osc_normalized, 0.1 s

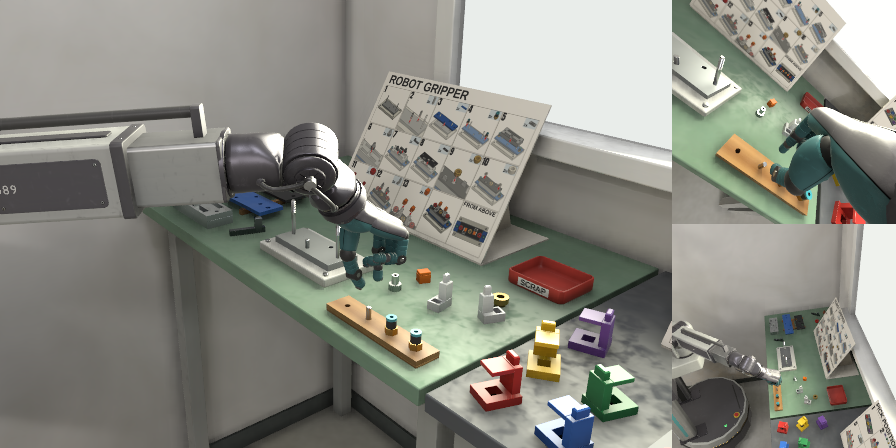R 478 -489 83, 0 0 -100, 96 -29 0, 5, tips 15 31 122, 15 65 123, 6 37 86, -8 32 78, -19 33 70. Base. Camera -281 -968 529, 76 53 -38, 58 -82 0

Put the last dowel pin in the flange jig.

[0.003, -0.001, -0.035, -0.004, 0.004, -0.007, 0.89, 0.000, 0.000, 0.000, 0.000, 0.000, 0.000, 0.000, 0.000, 0.000, 0.000, 0.000, 0.000, 0.000, 0.000, 0.000, 0.000, 0.000, 0.000]
